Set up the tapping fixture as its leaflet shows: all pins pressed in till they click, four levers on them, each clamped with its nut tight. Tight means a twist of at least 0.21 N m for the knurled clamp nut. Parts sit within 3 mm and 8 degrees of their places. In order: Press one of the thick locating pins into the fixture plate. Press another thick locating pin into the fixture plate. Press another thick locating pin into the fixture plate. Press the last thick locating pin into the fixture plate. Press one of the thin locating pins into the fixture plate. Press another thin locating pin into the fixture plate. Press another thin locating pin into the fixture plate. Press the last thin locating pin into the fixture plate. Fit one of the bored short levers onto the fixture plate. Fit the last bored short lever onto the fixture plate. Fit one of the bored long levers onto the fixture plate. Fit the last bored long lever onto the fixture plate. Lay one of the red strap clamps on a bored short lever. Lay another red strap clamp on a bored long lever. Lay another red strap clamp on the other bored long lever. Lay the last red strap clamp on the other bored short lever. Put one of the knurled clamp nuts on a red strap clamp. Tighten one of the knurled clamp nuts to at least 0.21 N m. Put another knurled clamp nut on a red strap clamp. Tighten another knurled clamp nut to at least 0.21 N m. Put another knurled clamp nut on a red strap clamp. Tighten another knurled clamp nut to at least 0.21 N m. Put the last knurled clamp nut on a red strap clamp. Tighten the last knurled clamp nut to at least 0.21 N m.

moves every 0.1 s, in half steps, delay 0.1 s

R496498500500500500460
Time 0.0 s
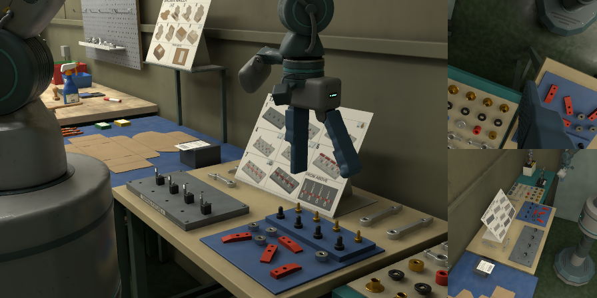C515 R531560448500600500437500577090e466426445

R497498511500500500460
R498496526500500500460
R498496553500502500460
R497496582500502500476
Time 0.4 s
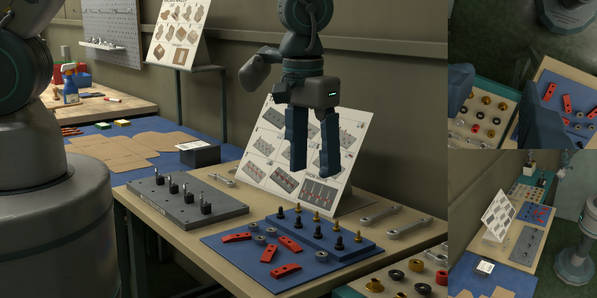C515 R531560452500600500437500577050e466426446

R497496603503502501500
R497494612503502501500
R498494614503504501500
R498494614
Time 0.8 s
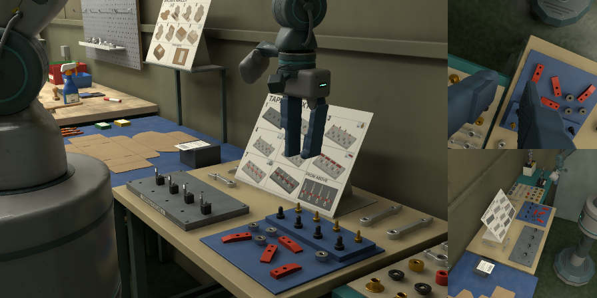C515 R531560473499600500438499579027e466427455

R498494614503502501500
R498494615503502501500
R498494615504504500500
R498496615
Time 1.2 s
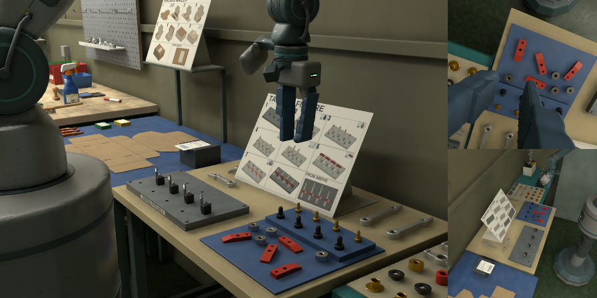C515 R531559497498600501440499580027e467430466

R498494614504502500500
R498494614503502501500
R498494615503504501500
R498496615
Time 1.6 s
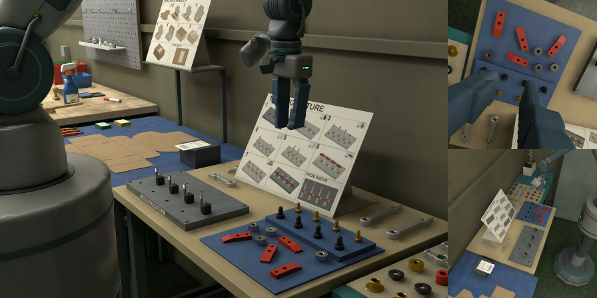C515 R531558521498600502442498581027e469434477

R499496613504502500500
R498496611504502500500
R498496598
R500498579503502501500
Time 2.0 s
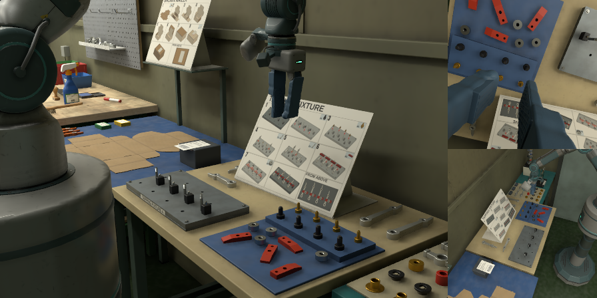C515 R531558545498600503444496582027e470442489

R501502554
R499510534
R497510517
hold
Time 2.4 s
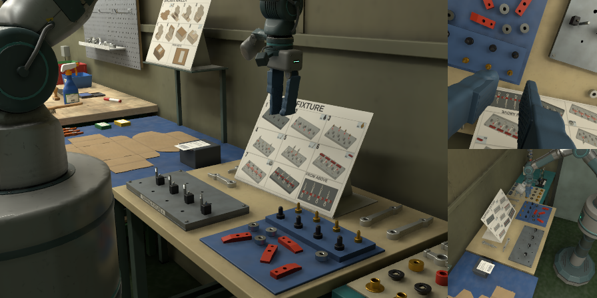C515 R531560556497600503444496583027e472448496

R499500498
hold
hold
hold
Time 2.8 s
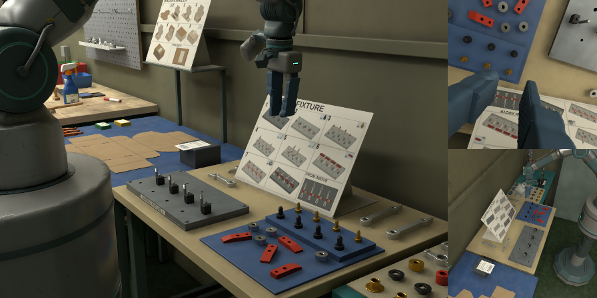C515 R531560557497600504444495583027e472449497

R498496496
R497494495
hold
hold
hold
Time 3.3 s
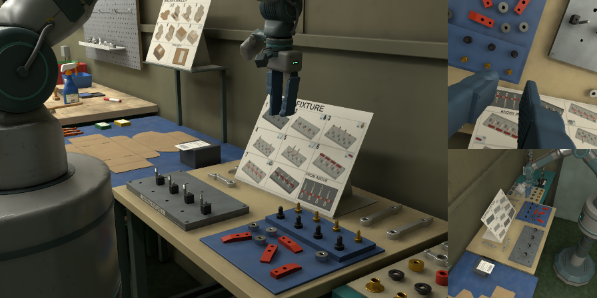C515 R531560556497600504444495583027e472448496

hold
R499504498e504512503
R498514496e504524503
R498528496e504536503
R499538498e505546504
R497546499e505550506
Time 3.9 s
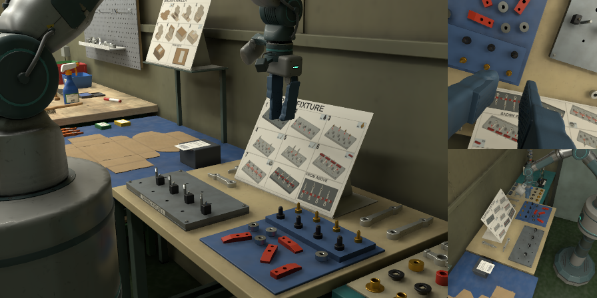C515 R531563556497600504444495583027e472452496

R497548499e505552506
R498546496e505550504
R499538498e504548503
R499536498e504546503
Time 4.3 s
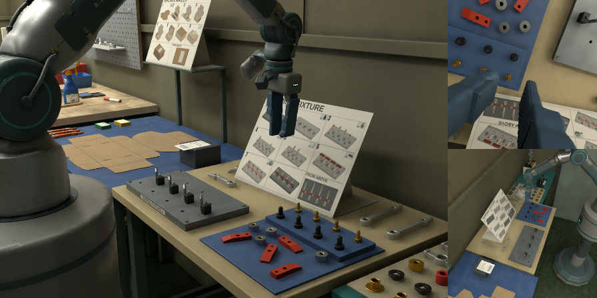C515 R531574556497600504444495583027e472461497

R499534498e504546503
R498538496e504548503
R499542498e504550503
R497542499e505550504
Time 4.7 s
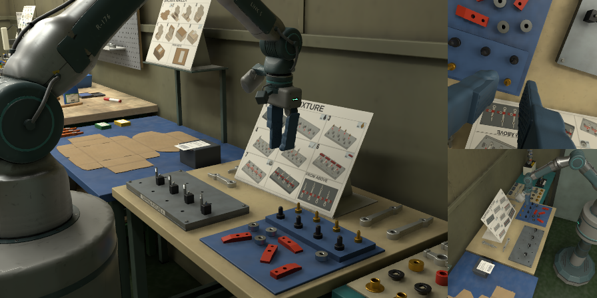C515 R531582556497600504444495583027e472469497

R497538499e504548503
R499538498e504548503
R498538496e504548503
R499542498e504548503
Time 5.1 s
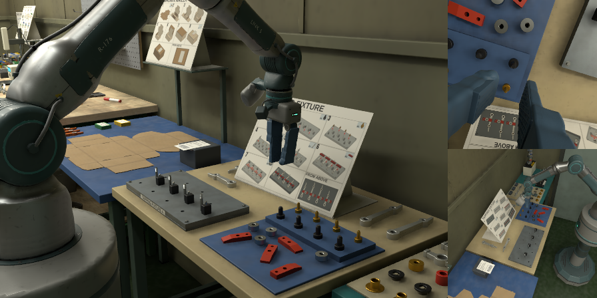C515 R531591556497600504444495583027e472479497

R499540498e504548503
R499538498e504548503
R499538498e504548503
R499538498e504548503
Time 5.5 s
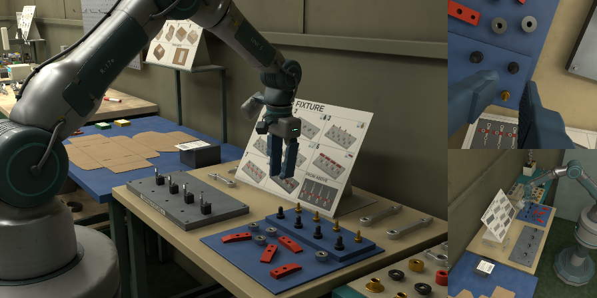C515 R531600556497600504444495583027e472487497

R499534498e501546502
R496524497e500540500
R496512497e500526500
hold
